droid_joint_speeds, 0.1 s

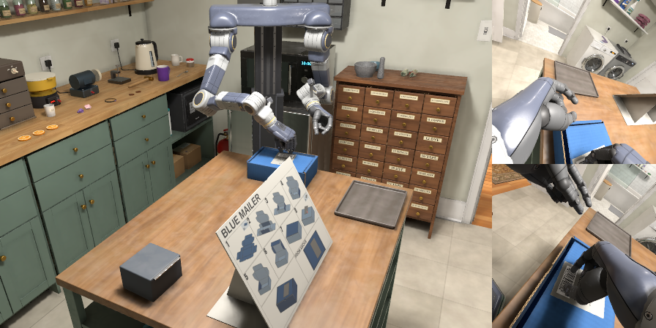R joints 16 45 -58 74 64 -72 -28, 481 40 975, -17 7 -98, 35 94 0, 12, tips 15 28 124, 15 66 125, 6 44 74, -10 40 66, -21 39 60. L joints -37 -16 13 120 140 54 -51, 473 160 1051, 80 -42 -42, -41 -90 13, 0, tips 7 -47 122, 21 -74 125, 6 -44 74, -10 -40 66, -21 -39 59. Torso joints 709. Base. Camera 2013 -127 1685, -89 0 -45, 1 100 -2

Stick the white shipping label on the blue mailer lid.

[0.02, -0.07, -0.02, 0.02, -0.04, 0.03, -0.02, 0.87, 0.000, 0.000, 0.000, 0.000, 0.000, 0.000, 0.000, 0.000, 0.000, 0.000, 0.000, 0.000, 0.000, 0.000, 0.000, 0.00, 0.01, 0.00, -0.01, 0.00, 0.00, 0.00, 1.00, 0.000, 0.000, 0.000, 0.000, 0.000, 0.000, 0.000, 0.000, 0.000, 0.000, 0.000, 0.000, 0.000, 0.000, 0.000, 0.000, 0.000, 0.000, 0.00]
